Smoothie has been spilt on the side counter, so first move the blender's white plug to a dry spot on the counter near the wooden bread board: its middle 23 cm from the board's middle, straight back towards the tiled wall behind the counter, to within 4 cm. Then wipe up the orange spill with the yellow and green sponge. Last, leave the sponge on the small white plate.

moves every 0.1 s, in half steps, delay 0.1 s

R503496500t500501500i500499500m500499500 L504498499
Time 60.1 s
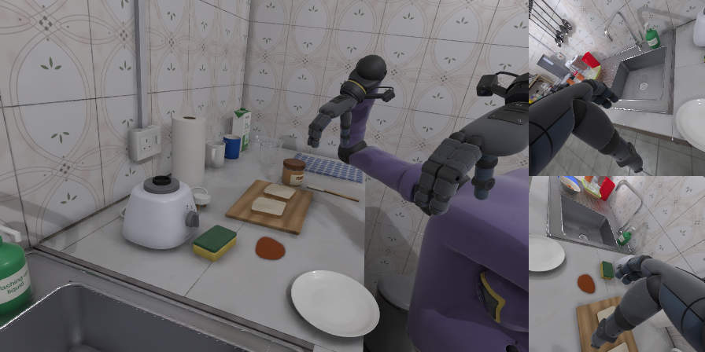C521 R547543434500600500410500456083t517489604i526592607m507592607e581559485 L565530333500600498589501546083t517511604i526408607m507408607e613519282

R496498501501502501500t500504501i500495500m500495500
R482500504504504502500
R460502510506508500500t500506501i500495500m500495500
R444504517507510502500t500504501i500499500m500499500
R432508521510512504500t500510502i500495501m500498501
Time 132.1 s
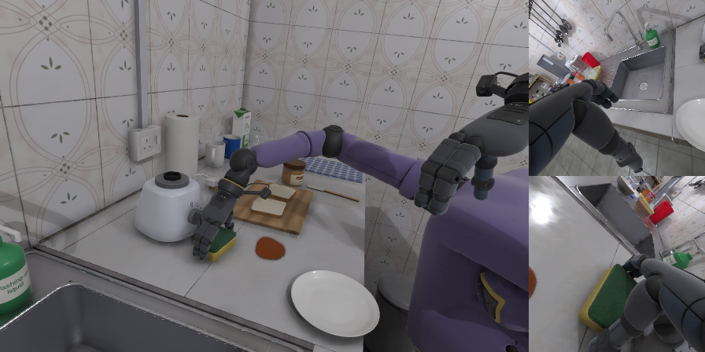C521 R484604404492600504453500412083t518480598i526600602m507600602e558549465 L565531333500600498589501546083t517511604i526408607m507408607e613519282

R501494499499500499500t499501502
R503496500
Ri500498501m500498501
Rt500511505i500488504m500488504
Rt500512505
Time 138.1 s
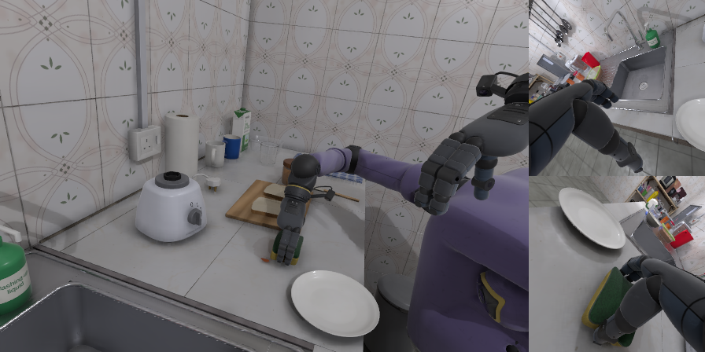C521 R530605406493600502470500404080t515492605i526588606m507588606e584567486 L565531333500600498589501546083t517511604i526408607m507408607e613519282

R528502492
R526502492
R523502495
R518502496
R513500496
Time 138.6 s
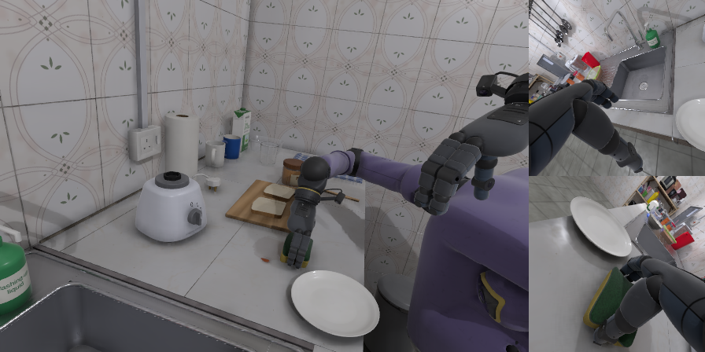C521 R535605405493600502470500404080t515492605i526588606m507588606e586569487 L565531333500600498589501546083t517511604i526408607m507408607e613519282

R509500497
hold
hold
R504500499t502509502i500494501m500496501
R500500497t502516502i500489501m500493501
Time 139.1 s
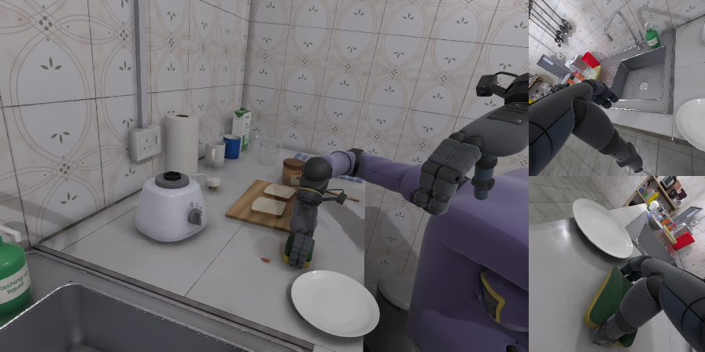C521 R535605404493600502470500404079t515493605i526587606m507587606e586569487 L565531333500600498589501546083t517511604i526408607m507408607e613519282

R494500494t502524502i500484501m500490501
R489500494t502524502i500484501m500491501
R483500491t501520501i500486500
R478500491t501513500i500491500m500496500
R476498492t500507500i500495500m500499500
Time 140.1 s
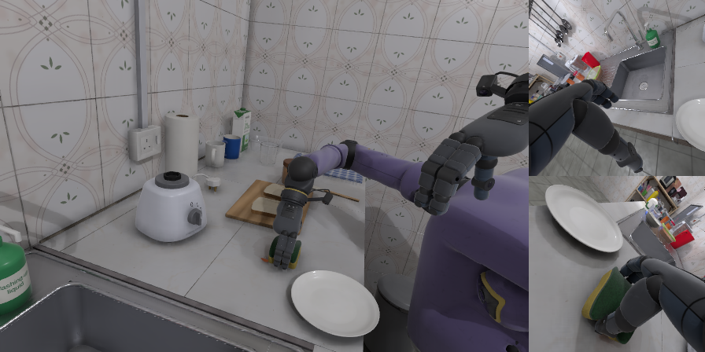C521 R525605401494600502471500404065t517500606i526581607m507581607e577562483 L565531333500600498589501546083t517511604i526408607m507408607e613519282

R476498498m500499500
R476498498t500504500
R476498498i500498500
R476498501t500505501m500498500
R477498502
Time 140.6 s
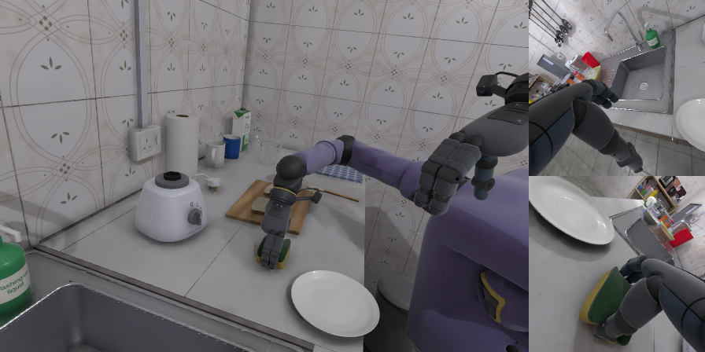C521 R517605401494600502471500404070t517497605i526583606m507583606e573558480 L565531333500600498589501546083t517511604i526408607m507408607e613519282

R477498502
R476498504
R476498504t499506501
R474500505
R474500505
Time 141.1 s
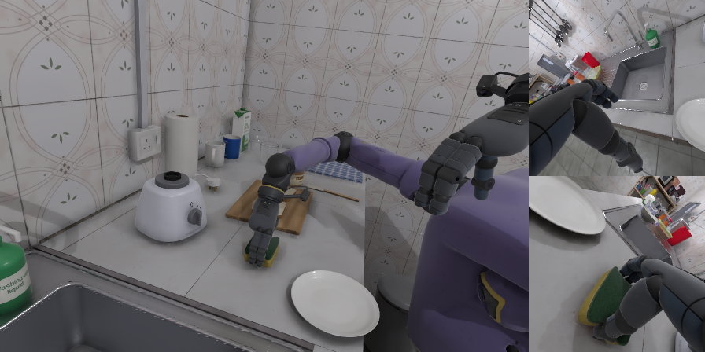C521 R510605402494600502471500404072t517496605i526583606m507583606e569555477 L565531333500600498589501546083t517511604i526408607m507408607e613519282

R476498507
R476498509i500497500
R479498512
R481498512
R487500515
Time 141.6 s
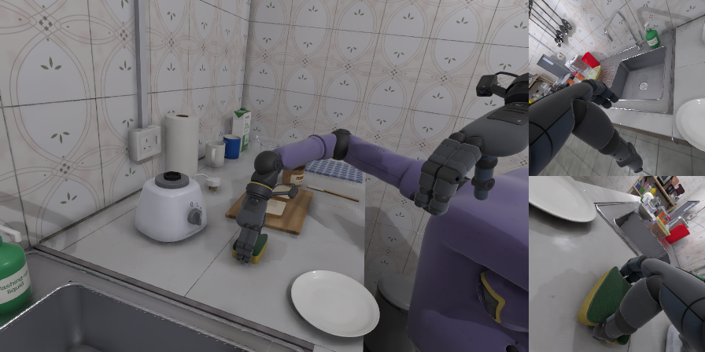C521 R503605405494600502471500404072t517496605i526583606m507583606e567553475 L565531333500600498589501546083t517511604i526408607m507408607e613519282

R490500518
R492498524
R492498527
R495500527
R498500524
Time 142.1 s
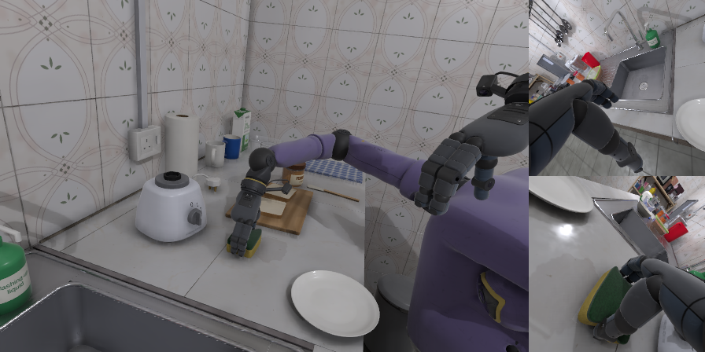C521 R500605410493600502470500404072t517496605i526584606m507584606e568554476 L565531333500600498589501546083t517511604i526408607m507408607e613519282

R502498523
R507500521
R509500519
R510500513
R508500509
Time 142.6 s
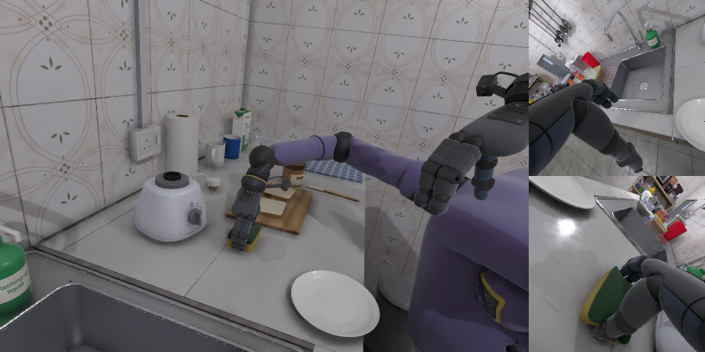C521 R501605415493600502470500404072t517496605i526584606m507584606e570556478 L565531333500600498589501546083t517511604i526408607m507408607e613519282

hold
hold
hold
R507500502
R511500503
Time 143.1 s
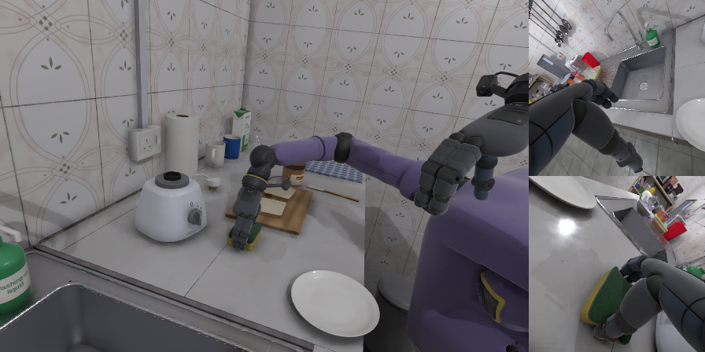C521 R501605416493600502470500404072t516496605i526584606m507584606e571556478 L565531333500600498589501546083t517511604i526408607m507408607e613519282

R515500505
R521500505
R525500503
R528500503
R530500502
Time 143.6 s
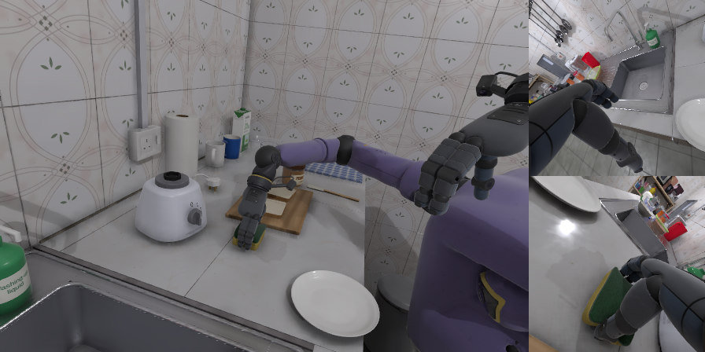C521 R505605417493600502470500405072t516496605i526584606m507584606e573558480 L565531333500600498589501546083t517511604i526408607m507408607e613519282

R530500499
R531502498
R531502495
R530500494
R531500492
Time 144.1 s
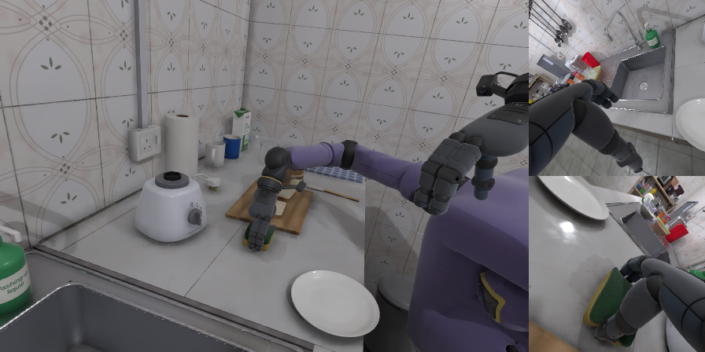C521 R512605416493600502470500405072t515496605i526584606m507584606e579563484 L565531333500600498589501546083t517511604i526408607m507408607e613519282

R531502492
R531502489
R531500489
R531500489
R530502491
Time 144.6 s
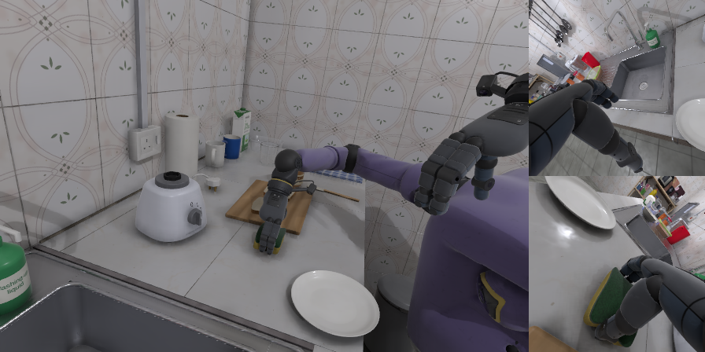C521 R519605414493600502470500405072t515496605i526584606m507584606e582567485 L565531333500600498589501546083t517511604i526408607m507408607e613519282

R530502488
R530502488
R530500488
R529500489
R529502489
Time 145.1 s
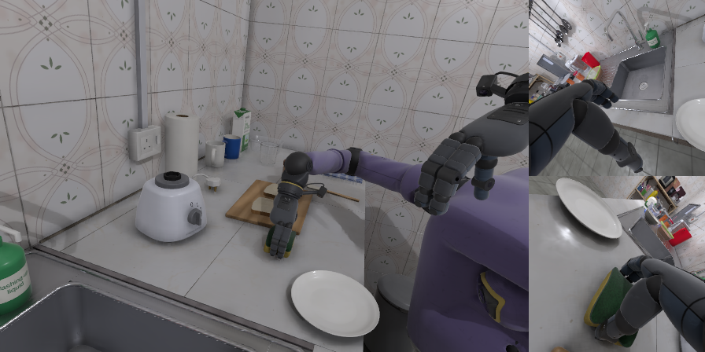C521 R525606412493600502470500404072t515496605i526584606m507584606e584569486 L565531333500600498589501546083t517511604i526408607m507408607e613519282

R530502488
R530502488
R530502488
R530502488
R529502486
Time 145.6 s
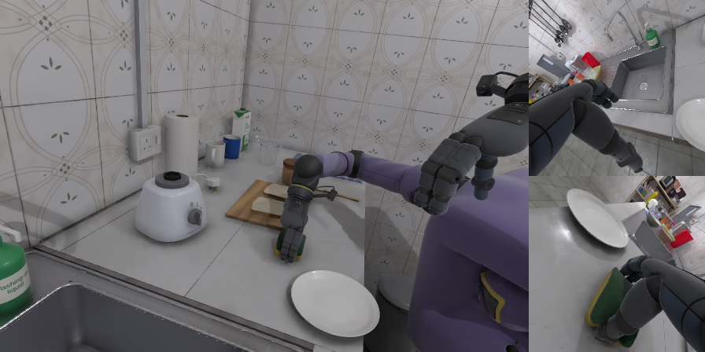C521 R531606409493600502470500404072t515496605i526584606m507584606e586571487 L565531333500600498589501546083t517511604i526408607m507408607e613519282

R526502486
R521502491
R519500493
R514500495
hold
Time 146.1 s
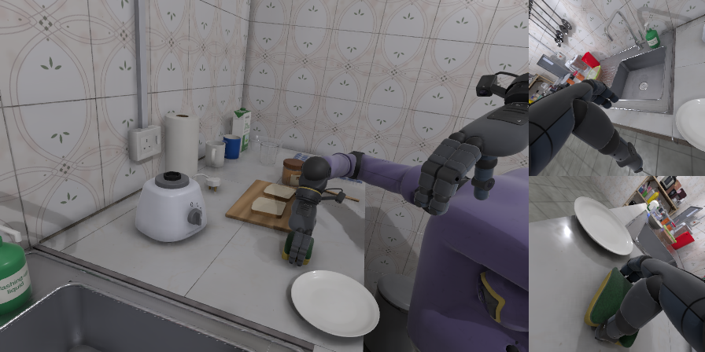C521 R535606406493600502470500404072t515496605i526583606m507583606e587572487 L565531333500600498589501546083t517511604i526408607m507408607e613519282

hold
hold
R504490499
R507480496
R507468493
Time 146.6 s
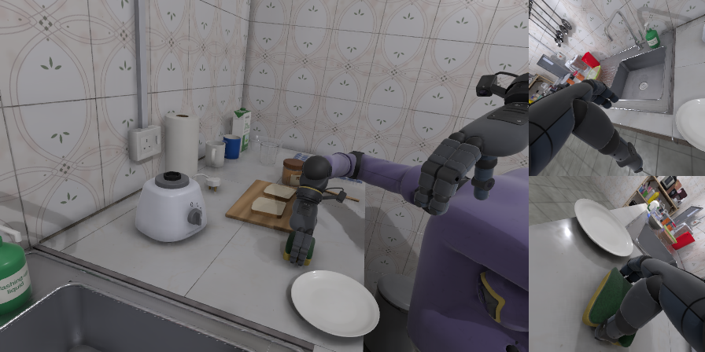C521 R536605406494600502470500404072t516496605i526584606m507584606e587572487 L565531333500600498589501546083t517511604i526408607m507408607e613519282

R506458492
R506458486
R506462480
R511470471501502499500
R514476459500504500500
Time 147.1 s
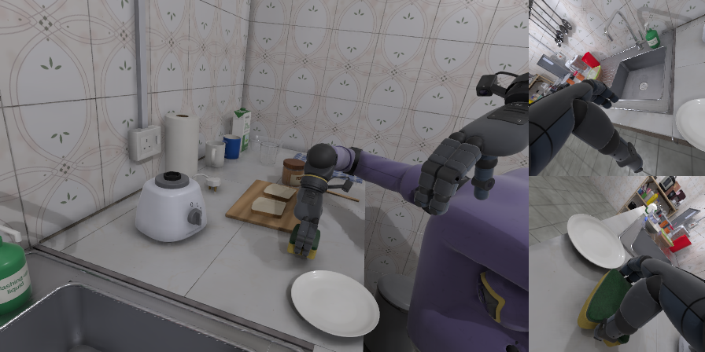C521 R537595402494600502470500405072t516496605i526584606m507584606e584568486 L565530333500600498589501546083t517511604i526408607m507408607e613519282

R517480448500506500500
R520482445500506500500
R520486442500504500500
R518492441499504501500
R520496440499504501500
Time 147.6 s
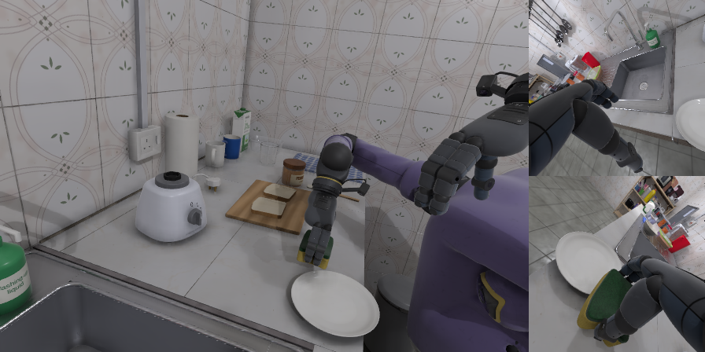C521 R541591388494600503466501406072t516496605i526583606m507583606e574557481 L565531333500600498589501546083t517511604i526408607m507408607e613519282

R521500441500504500500
R521502441500504500500e457454452
R521504441500504500500e457460450
R520508445499504501500
R518510455499504501500
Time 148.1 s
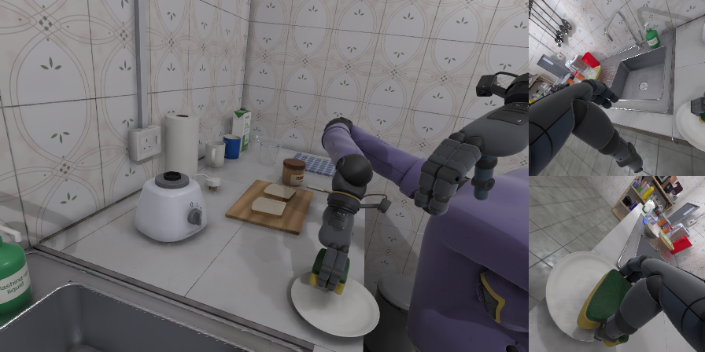C521 R546593372494600504462501407072t516496605i526583606m507583606e563543469 L565531333500600498589501546083t517511604i526408607m507408607e613519282

R513516471
R507520482
R506522489
R503520494
R503510497
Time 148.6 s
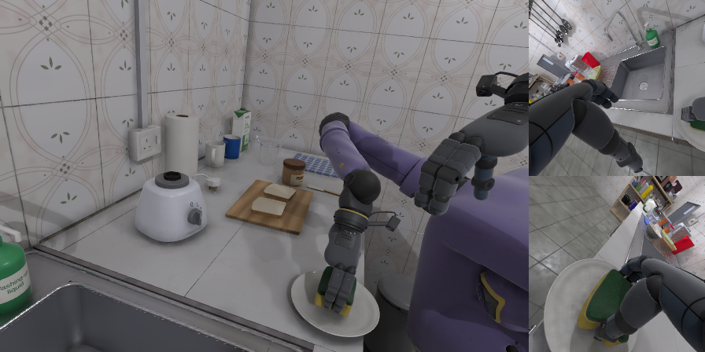C521 R548598366494600503461501408072t516496605i526583606m507583606e558539461 L565531333500600498589501546083t517511604i526408607m507408607e613519282

hold
hold
hold
R500500500500502500500
R500502500
